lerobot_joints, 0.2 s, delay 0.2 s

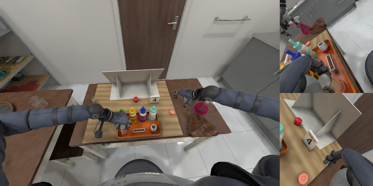R joints 63 75 -88 116 53 -38 32, 480 -301 152, 0 0 -100, 92 39 0, 59, tips 15 10 124, 24 84 125, 7 84 125, -10 40 66, -21 39 60. L joints 64 48 -100 116 74 -38 -19, 365 72 97, -2 0 -100, -7 100 0, 28, tips 14 -23 124, 23 -67 126, 6 -66 125, -10 -42 56, -22 -42 51. Torso joints 746. Base. Camera 126 -7 703, 63 -6 -77, -9 -100 0
{"right_j1.pos": 62.6, "right_j2.pos": 75.5, "right_j3.pos": -87.6, "right_j4.pos": 115.5, "right_j5.pos": 53.2, "right_j6.pos": -37.6, "right_j7.pos": 31.7, "right_grip.pos": 61, "right_thumb_x.pos": 14.9, "right_thumb_y.pos": 9.8, "right_thumb_z.pos": 124.3, "right_index_x.pos": 24.1, "right_index_y.pos": 83.8, "right_index_z.pos": 125.5, "right_middle_x.pos": 6.7, "right_middle_y.pos": 83.8, "right_middle_z.pos": 125.0, "right_ring_x.pos": -9.8, "right_ring_y.pos": 40.4, "right_ring_z.pos": 66.0, "right_little_x.pos": -20.9, "right_little_y.pos": 39.4, "right_little_z.pos": 59.7, "left_j1.pos": 64.3, "left_j2.pos": 47.6, "left_j3.pos": -99.8, "left_j4.pos": 116.3, "left_j5.pos": 73.6, "left_j6.pos": -37.5, "left_j7.pos": -19.0, "left_grip.pos": 30, "left_thumb_x.pos": 14.3, "left_thumb_y.pos": -23.1, "left_thumb_z.pos": 124.2, "left_index_x.pos": 23.4, "left_index_y.pos": -66.6, "left_index_z.pos": 125.6, "left_middle_x.pos": 5.8, "left_middle_y.pos": -66.5, "left_middle_z.pos": 124.8, "left_ring_x.pos": -9.9, "left_ring_y.pos": -42.0, "left_ring_z.pos": 56.0, "left_little_x.pos": -21.9, "left_little_y.pos": -42.2, "left_little_z.pos": 50.8, "t1.pos": 746.3, "forward.pos": 0.0, "left.pos": 0.0, "turn_left.pos": 0.0}

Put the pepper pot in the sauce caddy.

{"right_j1.pos": 62.6, "right_j2.pos": 75.5, "right_j3.pos": -87.6, "right_j4.pos": 115.5, "right_j5.pos": 53.2, "right_j6.pos": -37.6, "right_j7.pos": 31.7, "right_grip.pos": 62, "right_thumb_x.pos": 15.0, "right_thumb_y.pos": 9.7, "right_thumb_z.pos": 124.3, "right_index_x.pos": 24.1, "right_index_y.pos": 83.5, "right_index_z.pos": 125.5, "right_middle_x.pos": 6.7, "right_middle_y.pos": 83.3, "right_middle_z.pos": 125.0, "right_ring_x.pos": -9.8, "right_ring_y.pos": 40.4, "right_ring_z.pos": 66.0, "right_little_x.pos": -20.7, "right_little_y.pos": 39.4, "right_little_z.pos": 59.8, "left_j1.pos": 63.2, "left_j2.pos": 47.1, "left_j3.pos": -100.1, "left_j4.pos": 115.0, "left_j5.pos": 72.9, "left_j6.pos": -36.6, "left_j7.pos": -19.7, "left_grip.pos": 14, "left_thumb_x.pos": 16.6, "left_thumb_y.pos": -45.3, "left_thumb_z.pos": 118.3, "left_index_x.pos": 21.7, "left_index_y.pos": -53.9, "left_index_z.pos": 121.7, "left_middle_x.pos": 5.4, "left_middle_y.pos": -56.9, "left_middle_z.pos": 121.0, "left_ring_x.pos": -10.4, "left_ring_y.pos": -41.5, "left_ring_z.pos": 56.7, "left_little_x.pos": -21.6, "left_little_y.pos": -42.2, "left_little_z.pos": 50.7, "t1.pos": 746.3, "forward.pos": -0.2, "left.pos": 0.0, "turn_left.pos": 0.0}
